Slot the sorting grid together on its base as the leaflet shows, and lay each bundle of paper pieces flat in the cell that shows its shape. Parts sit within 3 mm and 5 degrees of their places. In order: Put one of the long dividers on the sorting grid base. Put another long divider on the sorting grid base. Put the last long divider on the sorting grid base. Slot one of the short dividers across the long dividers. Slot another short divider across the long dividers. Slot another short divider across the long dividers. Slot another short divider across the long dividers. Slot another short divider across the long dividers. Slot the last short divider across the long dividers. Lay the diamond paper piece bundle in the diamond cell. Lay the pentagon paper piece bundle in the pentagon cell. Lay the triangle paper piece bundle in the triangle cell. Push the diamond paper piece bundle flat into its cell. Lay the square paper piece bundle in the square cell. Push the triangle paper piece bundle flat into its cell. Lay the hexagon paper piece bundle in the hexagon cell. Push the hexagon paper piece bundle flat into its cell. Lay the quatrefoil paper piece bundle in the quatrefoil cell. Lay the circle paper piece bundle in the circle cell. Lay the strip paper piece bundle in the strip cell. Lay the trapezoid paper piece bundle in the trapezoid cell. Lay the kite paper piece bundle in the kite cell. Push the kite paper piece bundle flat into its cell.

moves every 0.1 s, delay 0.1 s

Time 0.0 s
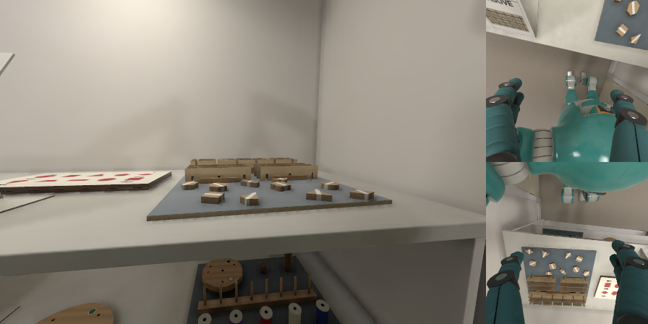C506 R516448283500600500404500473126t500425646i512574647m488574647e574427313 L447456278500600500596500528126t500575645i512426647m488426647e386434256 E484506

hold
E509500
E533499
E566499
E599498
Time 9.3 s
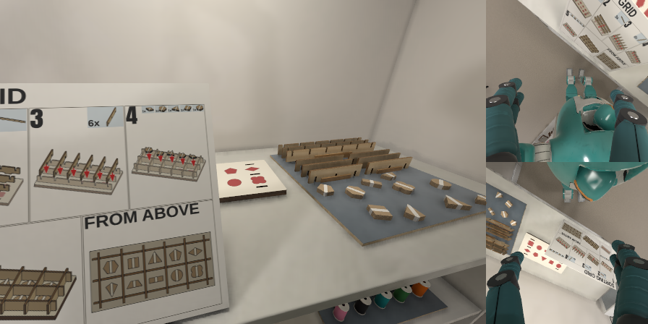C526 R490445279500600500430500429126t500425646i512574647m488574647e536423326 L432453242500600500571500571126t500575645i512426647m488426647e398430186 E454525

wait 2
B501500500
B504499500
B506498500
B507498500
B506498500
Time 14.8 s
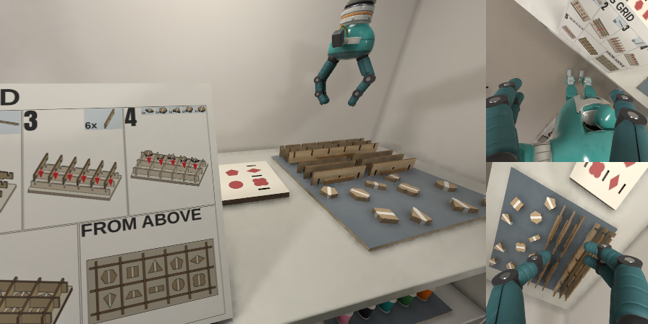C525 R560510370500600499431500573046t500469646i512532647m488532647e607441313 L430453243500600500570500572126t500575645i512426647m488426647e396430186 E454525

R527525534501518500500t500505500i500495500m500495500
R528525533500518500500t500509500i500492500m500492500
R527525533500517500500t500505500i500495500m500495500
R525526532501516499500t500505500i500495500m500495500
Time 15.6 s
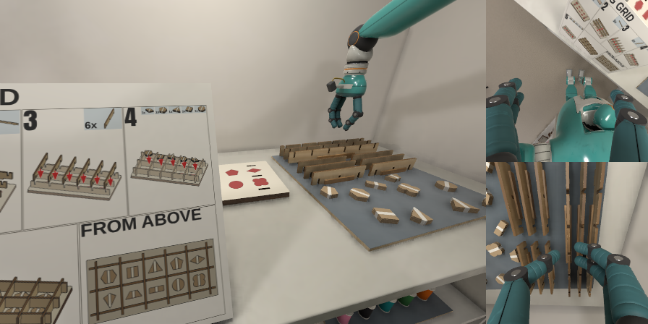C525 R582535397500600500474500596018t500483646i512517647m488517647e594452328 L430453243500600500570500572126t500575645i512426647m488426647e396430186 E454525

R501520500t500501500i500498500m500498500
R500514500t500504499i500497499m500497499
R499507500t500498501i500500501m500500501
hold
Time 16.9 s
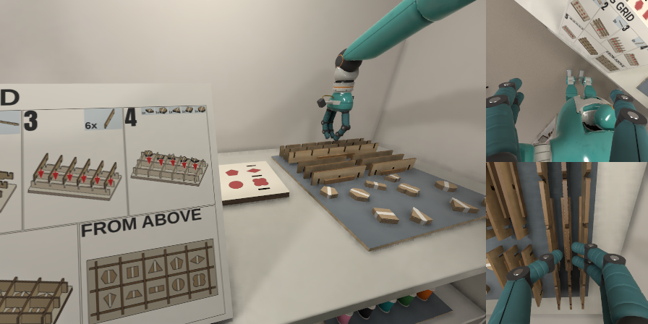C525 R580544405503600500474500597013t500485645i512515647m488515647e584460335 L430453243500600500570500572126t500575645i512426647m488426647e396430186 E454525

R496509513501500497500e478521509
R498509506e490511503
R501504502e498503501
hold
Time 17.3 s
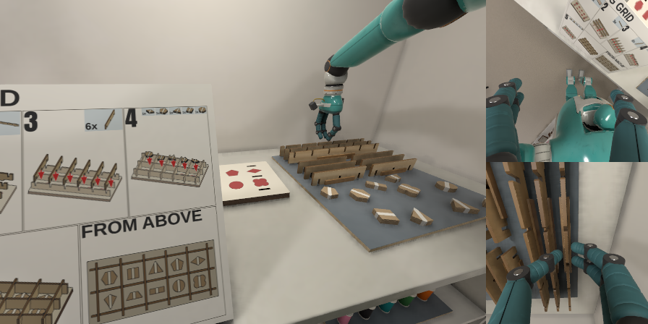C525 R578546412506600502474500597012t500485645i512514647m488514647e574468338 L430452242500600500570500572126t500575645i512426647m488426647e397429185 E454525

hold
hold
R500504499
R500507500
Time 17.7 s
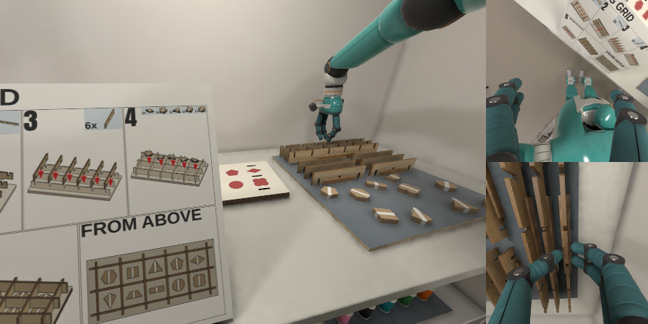C525 R578547412507600502474500597012t500485645i512514647m488514647e574469339 L430453243500600500570500572126t500575645i512426647m488426647e396430186 E454525

R499509500
R499509500
R500508501
R500507501
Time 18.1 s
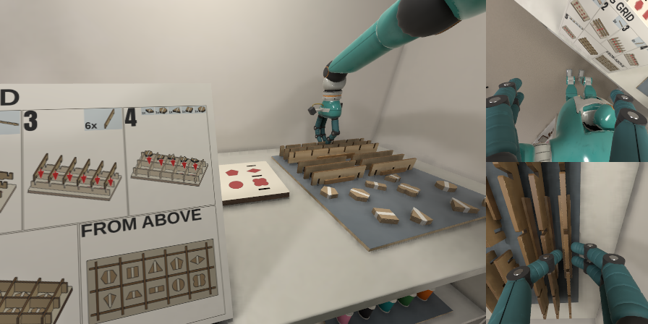C525 R578550412507600502474500597012t500485645i512514647m488514647e573471339 L430453243500600500570500572126t500575645i512426647m488426647e396430186 E454525

hold
hold
Rt500504500i500495500m500495500
Rt500505500i500494500m500494500
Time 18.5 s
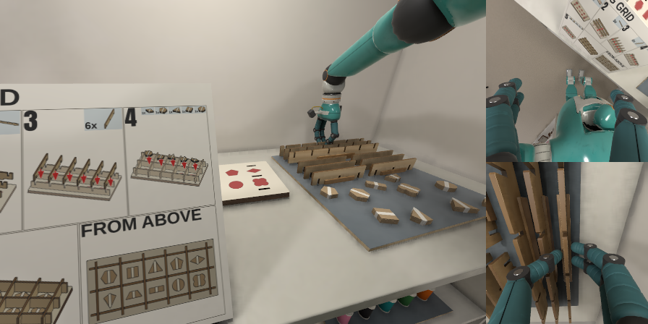C525 R578552412507600502474500597012t500485645i512514647m488514647e572473339 L430453243500600500570500572126t500575645i512426647m488426647e396430186 E454525

Rt500505500i500494499m500494499
Rt500505500i500494499m500494499
Rt500505498i500496498m500496498
Rt500513493i500489495m500489495
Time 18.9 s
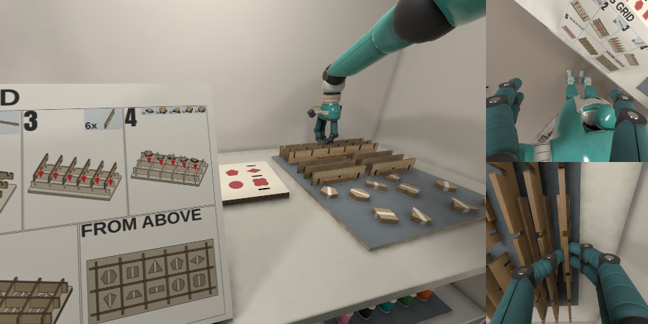C525 R578552412507600502474500597003t500489646i512509647m488509647e572473339 L430453243500600500570500572126t500575645i512426647m488426647e396430186 E454525

Rt500521487i500483491m500483491
Rt500523487i500482491m500482491
Ri500482491m500482491
R500500500
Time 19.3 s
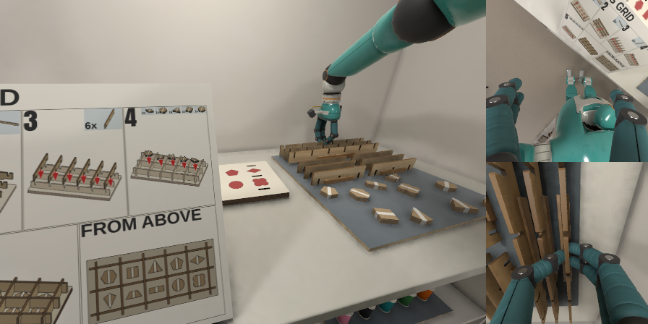C525 R578552412507600502474500597000t500491645i512508646m488508646e572473339 L430453243500600500570500572126t500575645i512426647m488426647e396430186 E454525

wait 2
R500494500
R500489500
R500486500
R500486500
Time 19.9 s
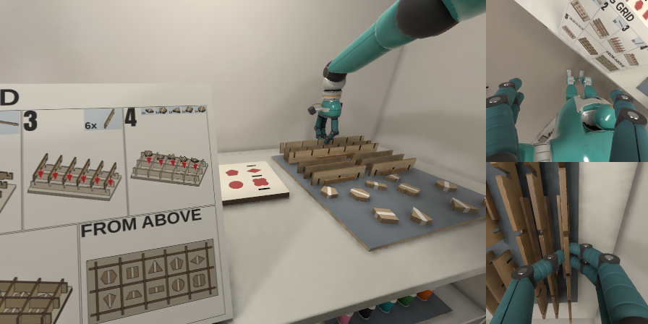C525 R578549412507600502474500597000t500491645i512508646m488508646e573470339 L430453243500600500570500572126t500575645i512426647m488426647e396430186 E454525

R500482501
R499479500
R493475497
R484474493
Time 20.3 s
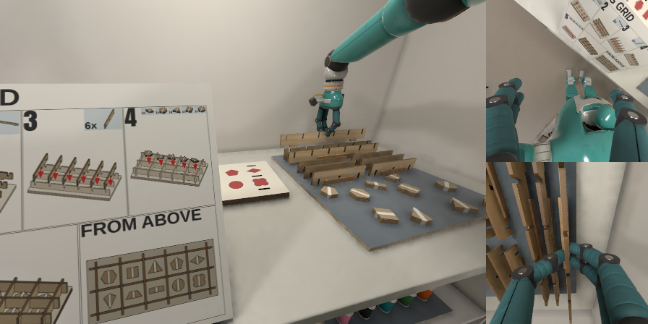C525 R577541412507600502474500597000t500491645i512508646m488508646e574466339 L430453243500600500570500572126t500575645i512426647m488426647e396430186 E454525

R470483489499501500500
R457494485
R451501483e498486499
R450502482500501500500
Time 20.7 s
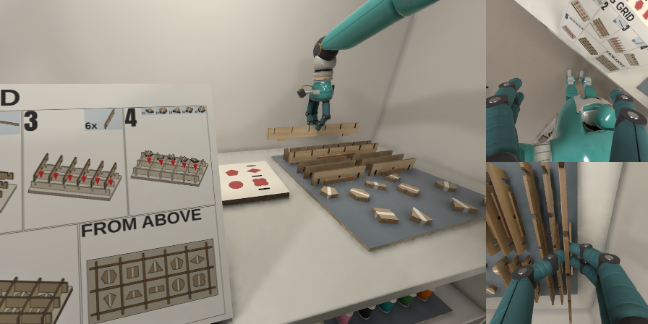C525 R563535407507600502475500597000t500491645i512508646m488508646e578458337 L430453243500600500570500572126t500575645i512426647m488426647e396430186 E454525

R451502481
R451499482
R452500481
R453500481500501501500
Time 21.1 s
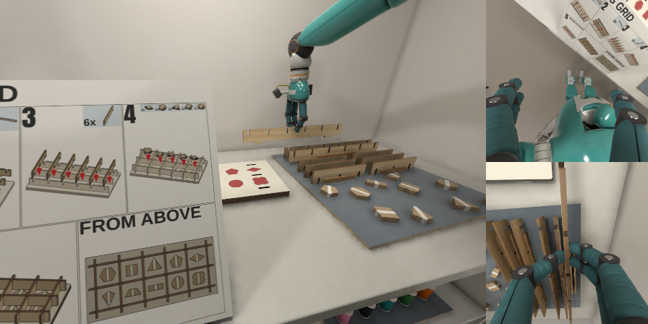C525 R542537396507600502475500597000t500491645i512508646m488508646e576455334 L431454239500600500569500572126t500575645i512426647m488426647e398431183 E454525

R453499482e481497505
R452500483e476497505
R452499482
R452500480499501500500
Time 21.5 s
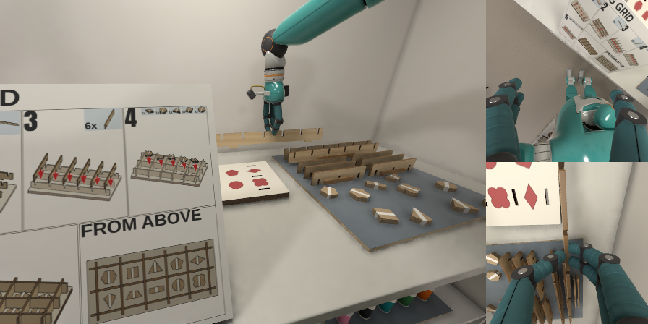C525 R521536391506600502477500597000t500491645i512508646m488508646e567453339 L430452242500600500570500572126t500575645i512426647m488426647e396429186 E454525

R451498481
R453499482500501500500
R453500482
R453500482e466500501
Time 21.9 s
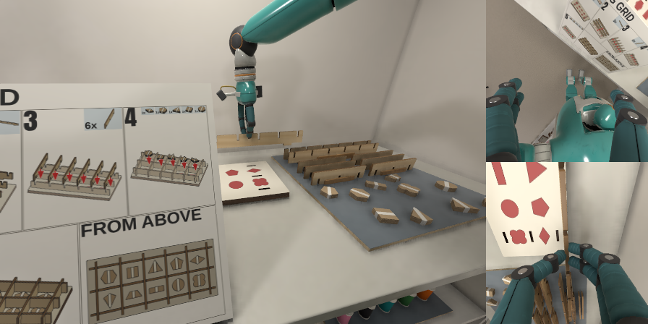C525 R500535383507600501478500598000t500491645i512508646m488508646e555454341 L430453243500600500570500572126t500575645i512426647m488426647e396430186 E454525

R453500482e463500499
R454500482500501500500
R458501484
R466509486
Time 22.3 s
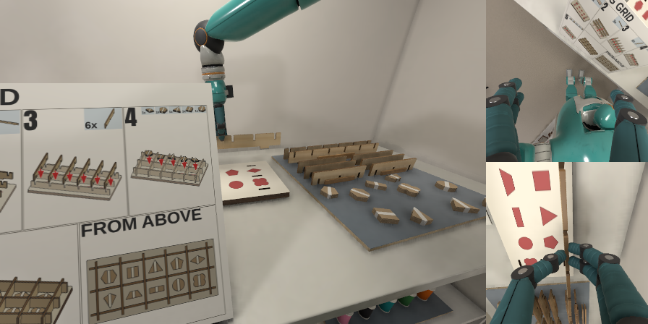C525 R480535375507600501479500598000t500491645i512508646m488508646e540454340 L430452243500600500570500572126t500575645i512426647m488426647e396429186 E454525

R478513491
R489517495
R497518498
R500517499
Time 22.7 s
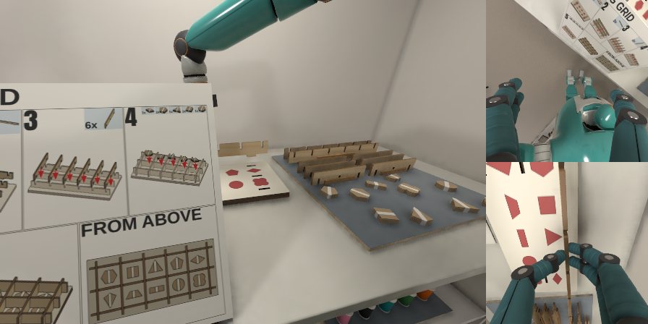C525 R471542372507600501479500598000t500491645i512508646m488508646e531459339 L430453243500600500570500572126t500575645i512426647m488426647e396430186 E454525

R500514500
R500511500
R500506500
hold
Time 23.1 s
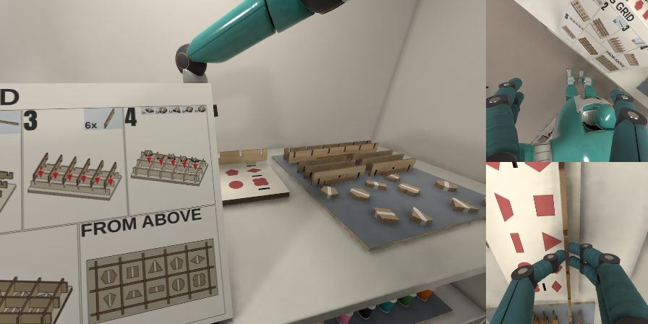C525 R471547372507600501479500598000t500491645i512508646m488508646e530462339 L430453243500600500570500572126t500575645i512426647m488426647e396430186 E454525

hold
R501501500502500500500
R501502499503500501500
R501502499503500501500
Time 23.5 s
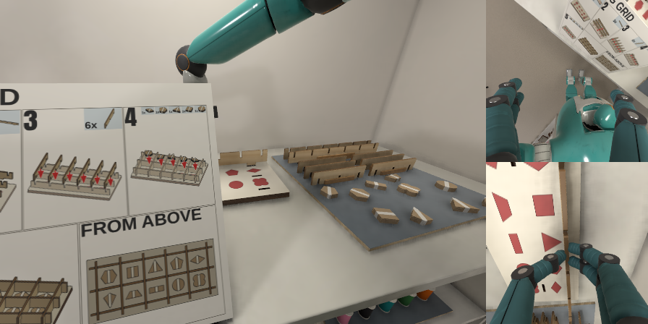C525 R471548372507600503479498598000t500491645i512508646m488508646e530463339 L430453243500600500570500572126t500575645i512426647m488426647e396430186 E454525

R501501499503500501500
Re501495500
R500500500
hold
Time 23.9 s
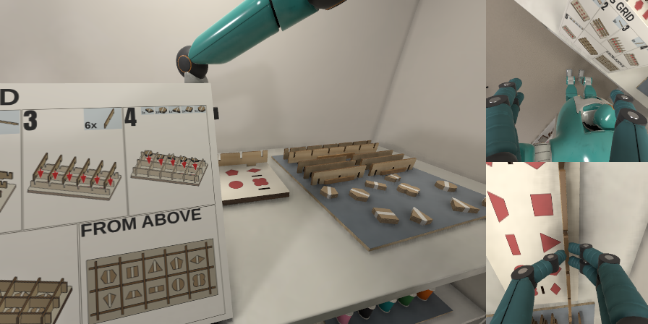C525 R472548372505600506479495598000t500491645i512508646m488508646e531461340 L430453243500600500570500572126t500575645i512426647m488426647e396430186 E454525

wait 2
R500501500
R500501500500500499500
hold
R500501499
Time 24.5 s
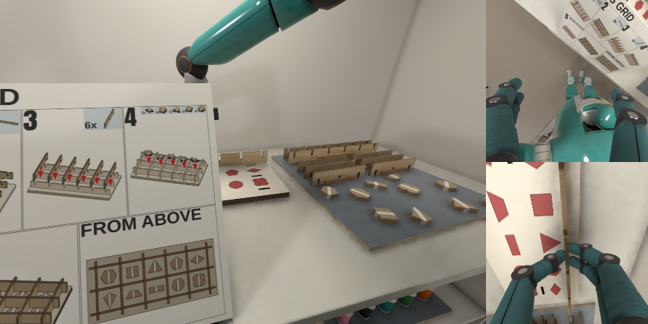C525 R472549372506600506479495598000t500491645i512508646m488508646e531461340 L430452243500600500570500572126t500575645i512426647m488426647e396430186 E454525

hold
R500501499
R499502499
R499503500
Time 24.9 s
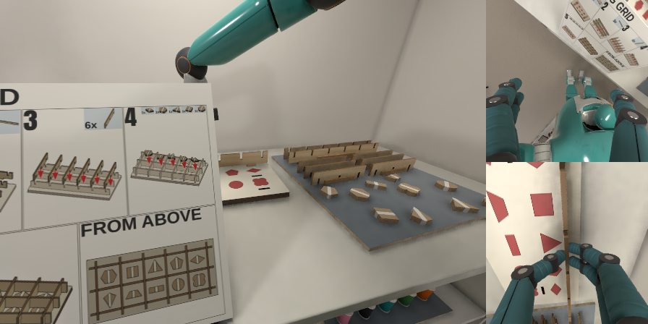C525 R472549371506600506479495598000t500491645i512508646m488508646e531461340 L430452243500600500570500572126t500575645i512426647m488426647e396430186 E454525

R500502500
R500502500
R500503500
R500504500
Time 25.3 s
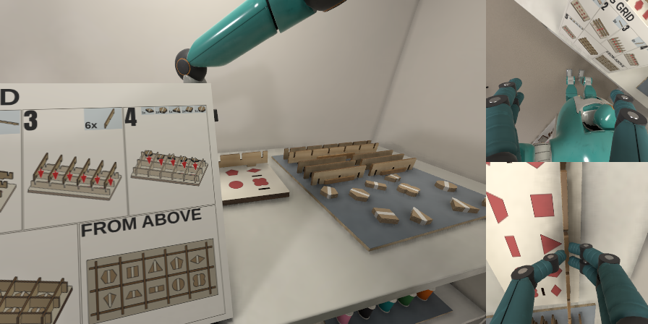C525 R471550371506600506479495598000t500491645i512508646m488508646e530462339 L430453243500600500570500572126t500575645i512426647m488426647e396430186 E454525

hold
R501505500
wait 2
R501504500500500500500
R501503500
R501502500
R501501500
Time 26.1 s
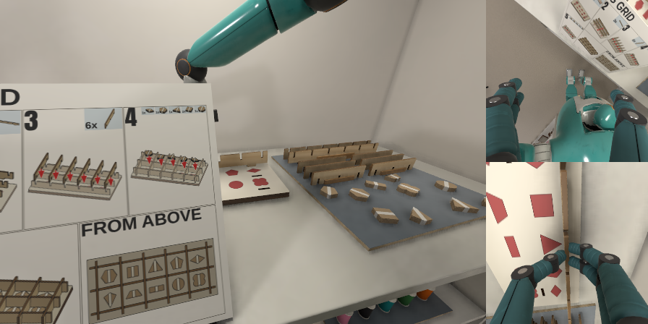C525 R471550371506600507479495598000t500491644i512508646m488508646e531462340 L430453243500600500570500572126t500575645i512426647m488426647e396430186 E454525

hold
R501501500501499500500
R501501500502499500500
hold
R500501500501500501500
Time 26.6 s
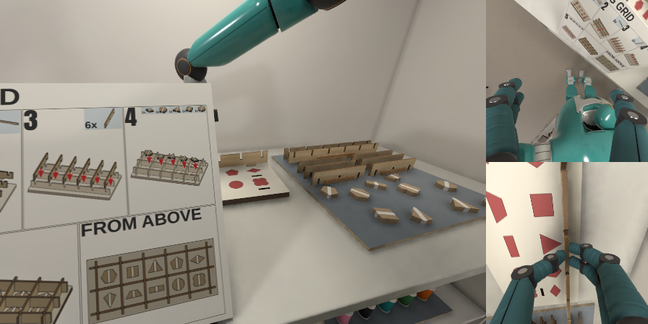C525 R471550371506599508478493597000t500491644i512508646m488508646e531461340 L430452243500600500570500572126t500575645i512426647m488426647e396430186 E454525

hold
hold
R500500501
hold
